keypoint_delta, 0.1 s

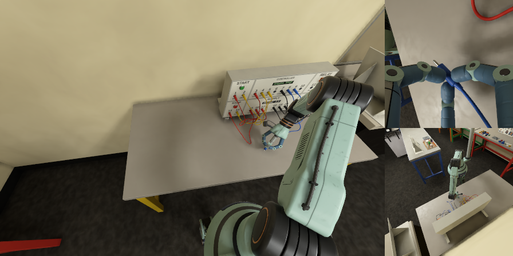R 417 727 388, -40 82 -41, 57 58 58, 10, tips 0 -13 132, 12 5 132, -12 6 132. Base. Head -9 54. Camera 762, 0 81 58, 100 0 0

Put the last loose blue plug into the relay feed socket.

R502489498502506511491494498t500502499i494498497m505499497 B500500500 E501500
